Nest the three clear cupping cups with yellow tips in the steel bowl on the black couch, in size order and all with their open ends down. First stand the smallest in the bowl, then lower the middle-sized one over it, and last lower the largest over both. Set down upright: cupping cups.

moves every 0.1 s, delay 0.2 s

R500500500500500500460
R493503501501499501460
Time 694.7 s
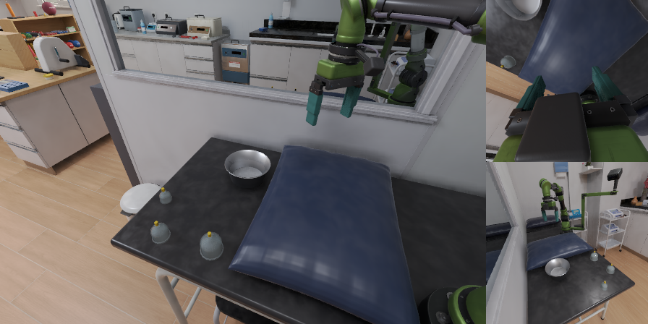C537 R551556370500600500592500539094e594509307

R481509502504497503460
R468516502506495506500
R458520503508494508460
R452523503509493509462
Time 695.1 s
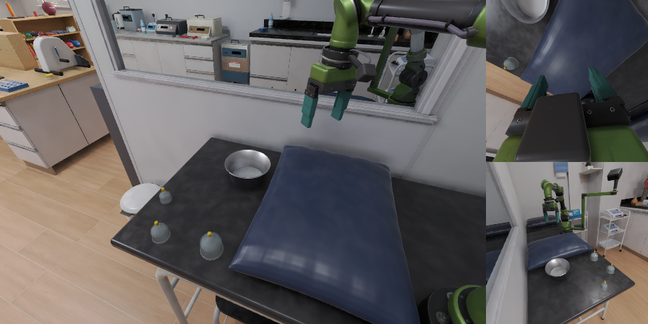C537 R545559371497600504591501542076e593509307

R450523503510493509500
R450523503510493509500
R451522502510492509500
R452522503510492509500
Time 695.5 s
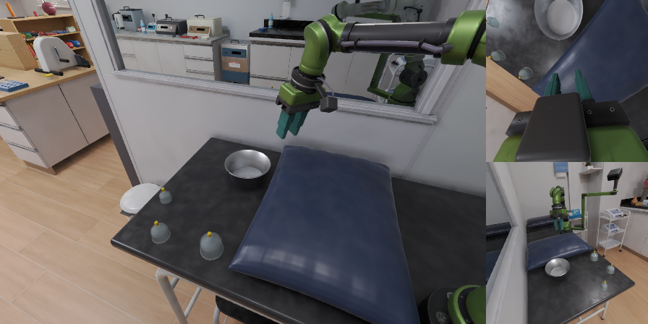C537 R524569372483597516585506552031e589510307

R451522502510493510500
R451522501510493510500
R452522501510492510500
R452522501510492509500
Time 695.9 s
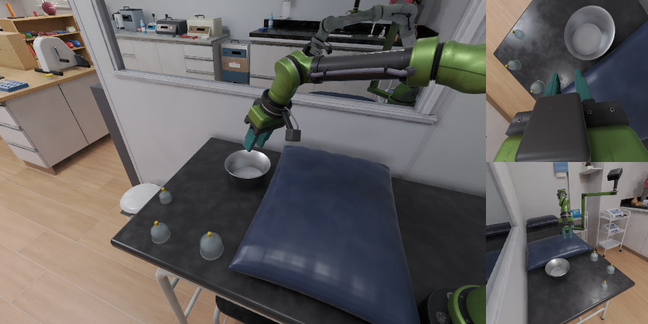C537 R500580373466590528577509563031e580515310

R452523501510492509500
R453523501510492510500
R453523500510493510500
R452524500510493510500
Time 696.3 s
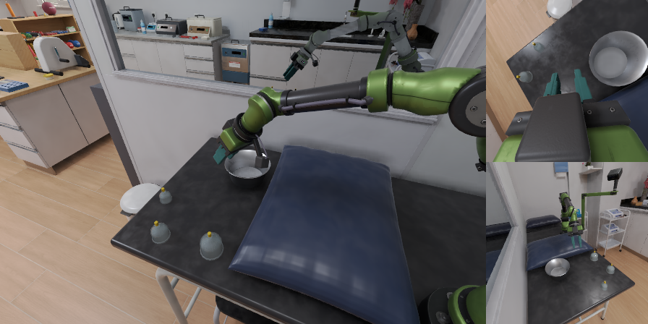C537 R479590374451579536567509574031e570522314

R453524501510492509500
R454524501511492509500
R454525500511493510500
R456526499510493509500
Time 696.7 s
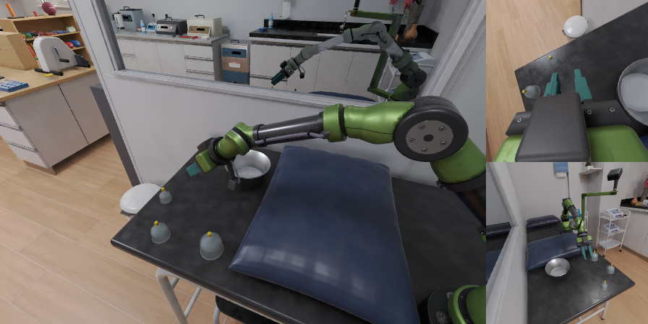C537 R461599374438568540559506581031e561531316

R461525500509493508500
R469521500507494507500
R479516500505496505500
R489509500
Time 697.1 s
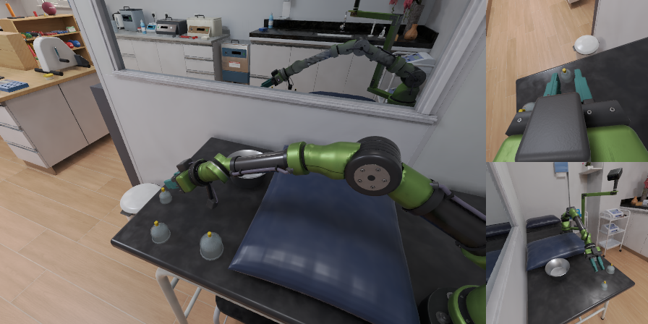C537 R443611374426554541549502587031e550548316

hold
R499500501
hold
hold
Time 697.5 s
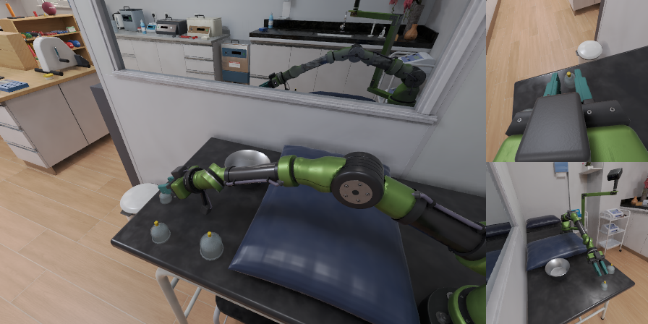C537 R438614374424550541547500588031e546557317

R494505503
R484512508
R483515511
R490511508
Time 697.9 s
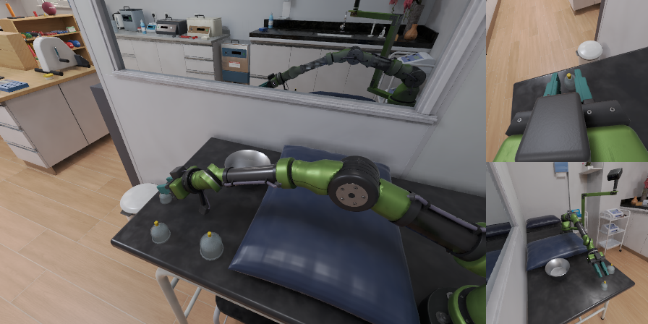C537 R436616375424550541547500588031e546559317

R496506504
hold
hold
R500500500500500500470
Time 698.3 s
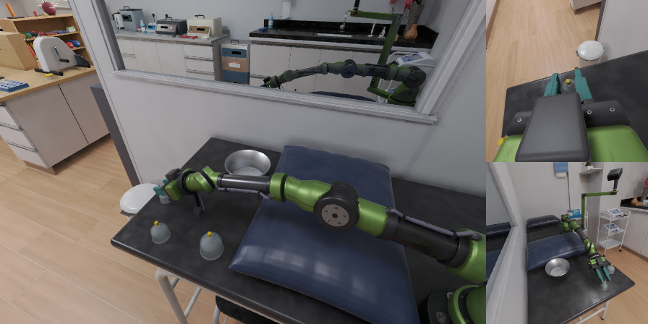C537 R432620377424550541547500588031e544575319

hold
hold
hold
hold
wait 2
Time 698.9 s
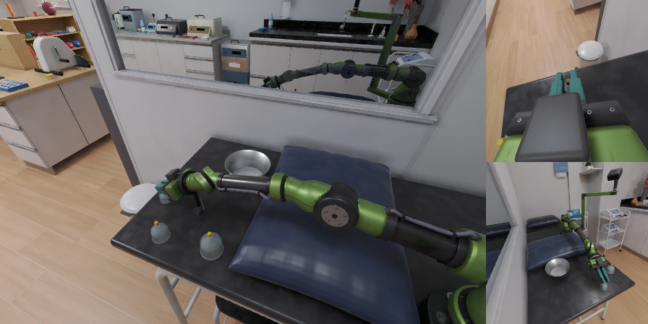C537 R432620377424550541547500588010e544576319

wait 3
R505490502500502500500
R513479505500505500500
R524474510500510500500
R534475515500514500500
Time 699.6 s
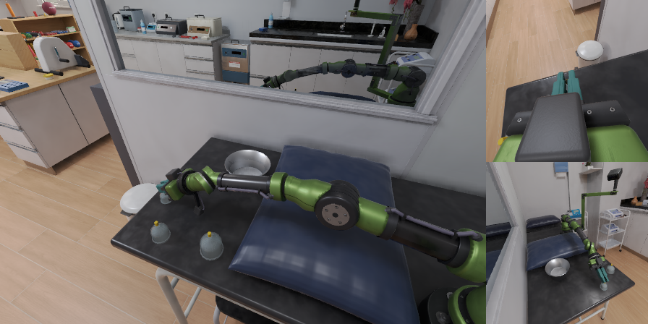C537 R433619378424550542548500588009e544572319

R541477518500516500500
R543480519500517500500
R543483519500518500500
R543485518500518499500
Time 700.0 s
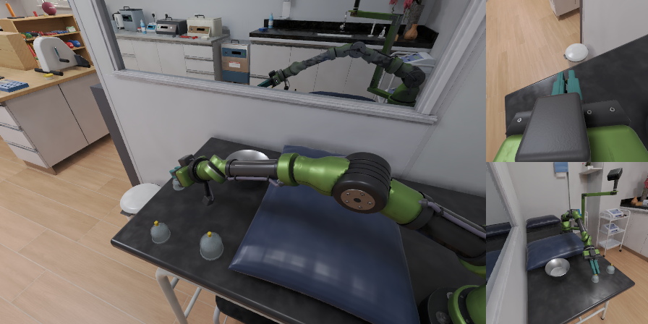C537 R449607384435550557566500575009e545548307

R543486518500518499500
R543487518501518500500
R543490517501517500500
R543492517500517500500
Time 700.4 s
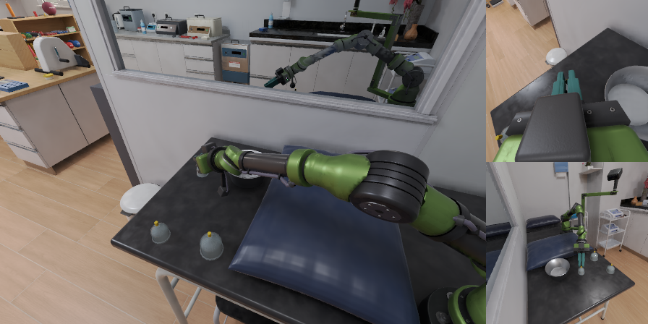C537 R466601392450550571582500558009e545543299

R543494517500518500500
R543496517500518499500
R540500516500516499500
R535503514500514500500
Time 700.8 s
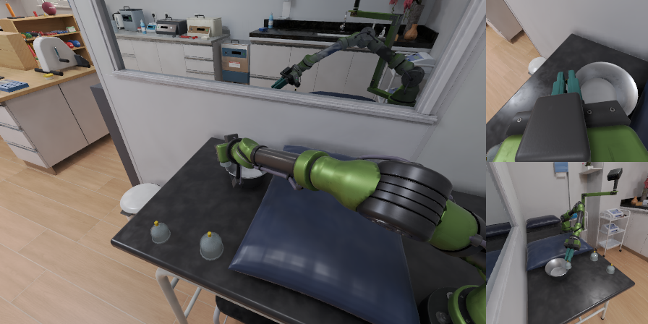C537 R486597399470550581594501534009e544542292

R526507510500510500500
R516509506500506499500
R508506503
R502502501500501500500
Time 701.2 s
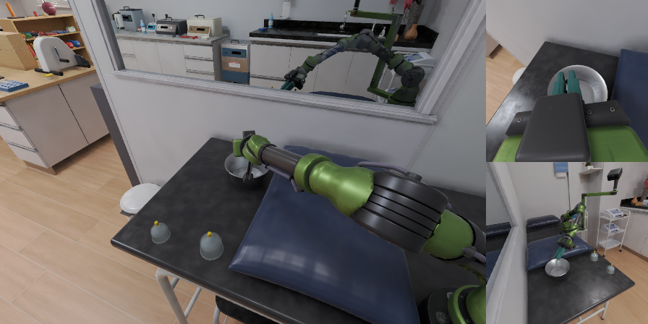C537 R501598405488550586599501514009e543545291

hold
hold
R500509500
R500520500
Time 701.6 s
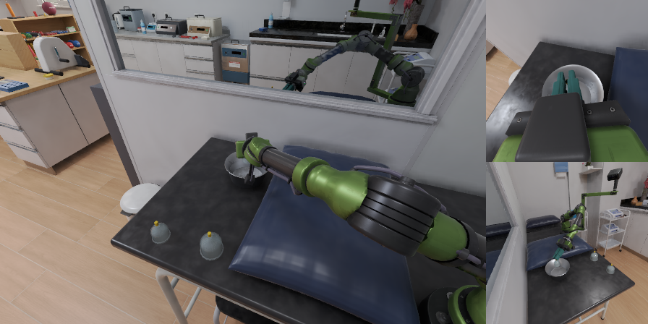C537 R503599406490550586599500511009e542546291

R500530500
R499534500
R500531499
R500523499
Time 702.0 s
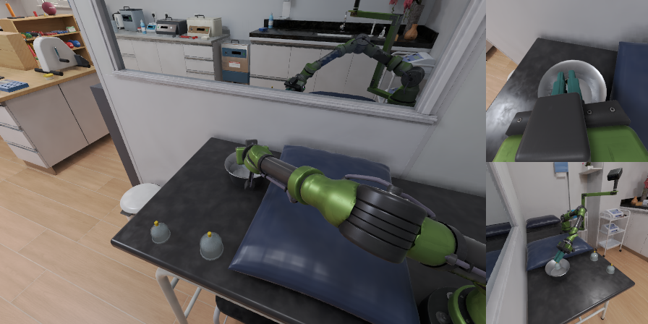C537 R503607406490550586599500511009e540551291

R500515500
R500509500
R500504500
hold
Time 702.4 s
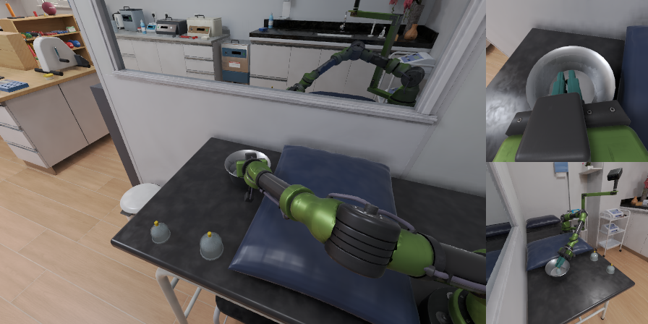C537 R503618406490550586599500511009e537559291

hold
R500501500500500500521
hold
hold
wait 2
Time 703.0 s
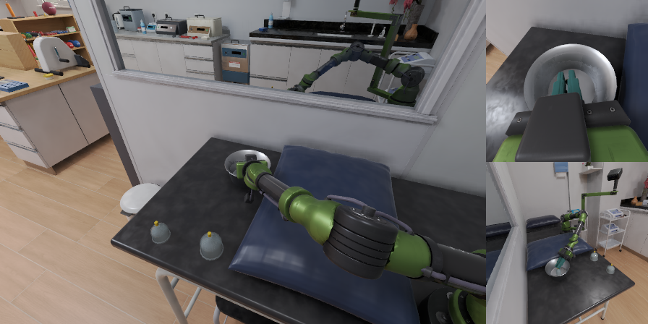C537 R503619406490550586599500511011e537560291

hold
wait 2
R496488496500499500500e504485500
R491476489499498500500e509472499
R482474479497495499500e513464498
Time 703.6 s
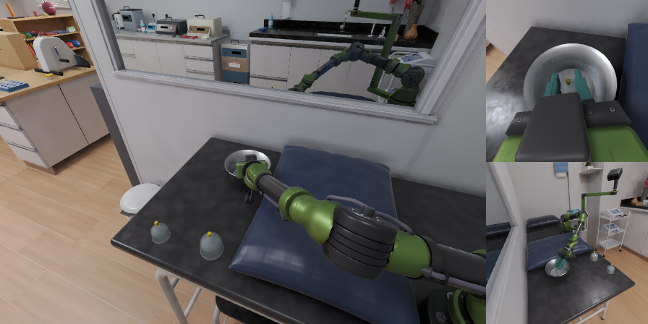C537 R503619406490550586599500511030e537557291

R471477469496492498500e515464497
R465482462496490498500e515469497
R463488459496489498500e513476498
R463493460495490498500e511482501
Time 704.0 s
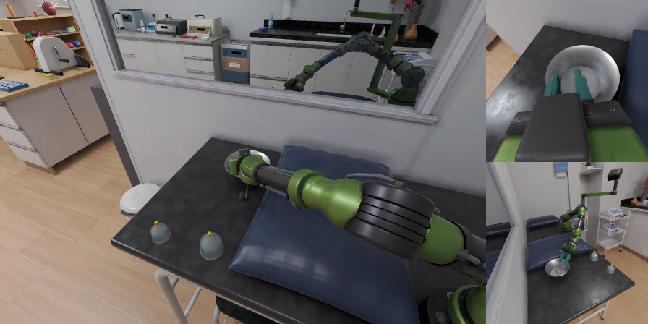C537 R495609397485553583598499519030e542546290

R463496460495490498500e509487506
R462499459495489498500e508490509
R462501458495489498500e505495510
R462502458495489498500e502500511
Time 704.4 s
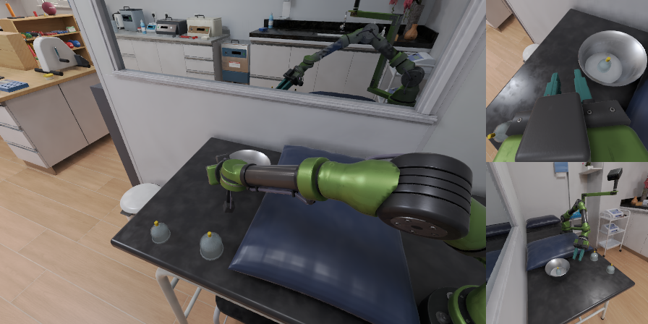C537 R478605379474560576594498534030e547537290

R462504458496489498500e499505511
R463505459496489498500e494511507
R463507460495489498500
R465509461495490498500
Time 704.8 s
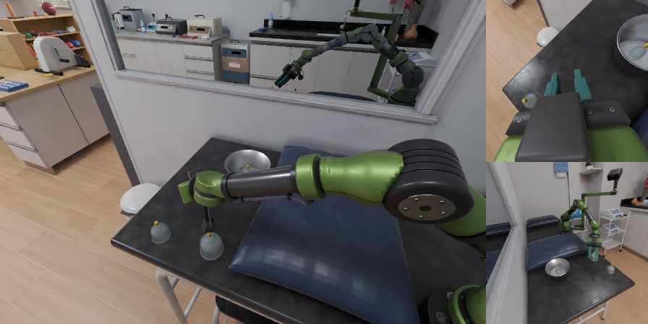C537 R461606360464565566587498550030e548537295

R470510465496491499500
R477510474497493500500
R485509483498496500500
R493505492499498500500
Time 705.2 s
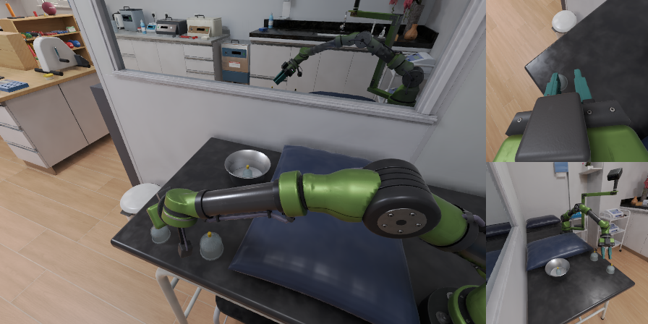C537 R446609343457571556578499562030e543545295

hold
hold
R500500500
hold
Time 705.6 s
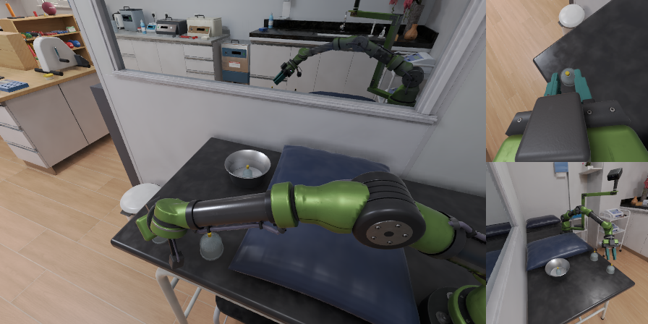C537 R442612339455572553576500565030e541548294

R496505504
R490512511
R490515513
R493512508
R496506503
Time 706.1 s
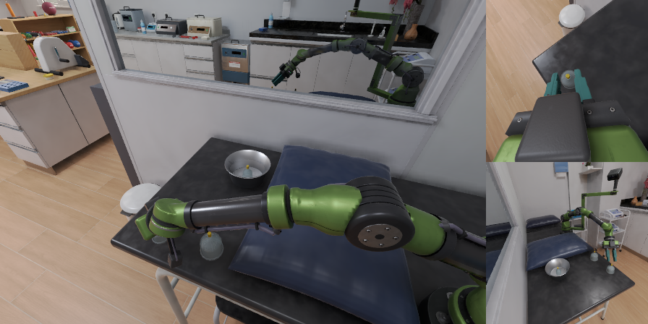C537 R440615342455572553576500565030e539556296

hold
hold
R500500500500500500470
hold
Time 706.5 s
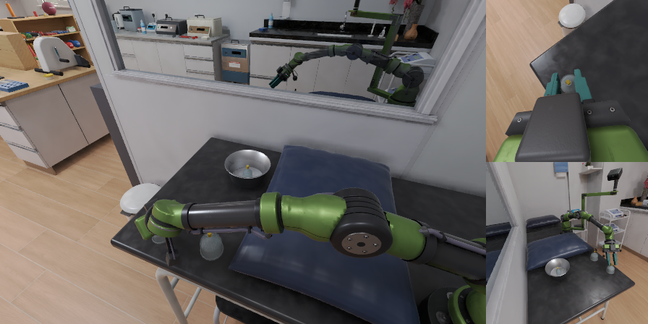C537 R438618343455572553576500565030e538558297

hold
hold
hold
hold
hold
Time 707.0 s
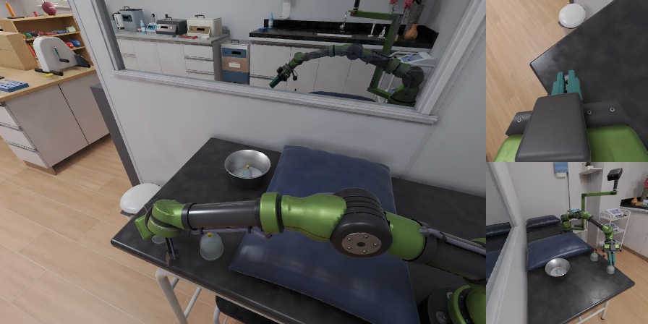C537 R438618343455572553576500565009e538559297

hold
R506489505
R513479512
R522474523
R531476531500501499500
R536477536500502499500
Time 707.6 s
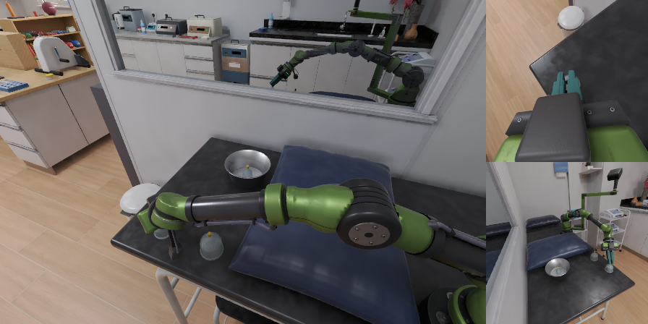C537 R441613346454572553576500565009e540553298

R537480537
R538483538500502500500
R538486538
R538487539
